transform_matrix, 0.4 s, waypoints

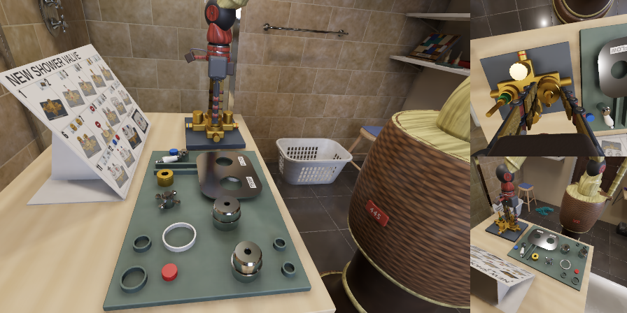R 513 -408 96, 1 -1 -100, 16 99 -1, 44. Camera 631 310 372, -23 -83 -51, -97 22 8
matrix: -0.986 0.164 0.011 0.513 0.164 0.986 -0.015 -0.408 -0.014 -0.013 -1.000 0.096; gripper: 0.044

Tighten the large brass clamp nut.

matrix: -0.986 0.164 0.010 0.513 0.164 0.986 -0.014 -0.408 -0.012 -0.012 -1.000 0.096; gripper: 0.068
